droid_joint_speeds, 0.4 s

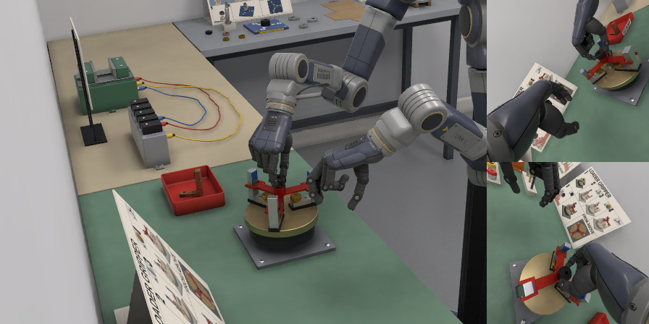R joints -18 37 -23 81 20 -78 -7, 496 112 1009, 0 0 -100, 64 77 0, 15, tips 16 26 124, 15 67 125, 6 45 63, -11 42 56, -22 42 51. L joints 82 11 -52 120 39 -85 -43, 430 297 1041, 25 6 -97, -89 42 -20, 46, tips 15 -16 125, 24 -77 125, 6 -77 125, -10 -40 66, -21 -39 59. Torso joints 704. Base. Camera 785 1346 1673, -15 -88 -44, -97 21 -8

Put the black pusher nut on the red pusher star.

[0.00, 0.00, 0.00, 0.00, 0.00, 0.00, 0.00, 0.81, -0.035, -0.011, 0.002, 0.034, 0.011, 0.003, 0.000, 0.000, 0.007, 0.001, -0.003, 0.010, 0.000, -0.003, 0.006, 0.00, 0.00, 0.00, 0.00, 0.00, 0.00, 0.00, 0.51, 0.000, 0.000, 0.000, 0.000, 0.000, 0.000, 0.000, 0.000, 0.000, 0.000, 0.000, 0.000, 0.000, 0.000, 0.000, 0.000, 0.000, 0.000, 0.000]
